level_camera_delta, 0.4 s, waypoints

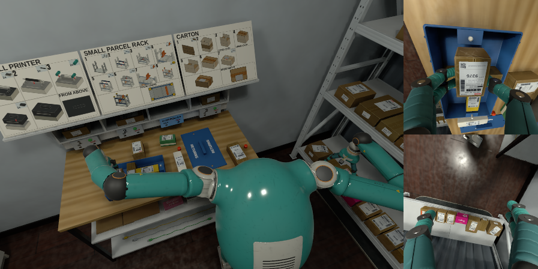R 717 1013 648, 0 100 0, -59 0 80, 126, tips 0 -75 146, 12 74 147, -12 74 147. L -476 967 605, 12 98 14, -25 -11 96, 43, tips 0 30 145, 12 -30 146, -12 -30 146. Base. Camera 1084, -2 74 67, 100 3 0

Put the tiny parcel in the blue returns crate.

R500500500i500500500m500500500 L502509501500500500485t500472490i500523493m500524493
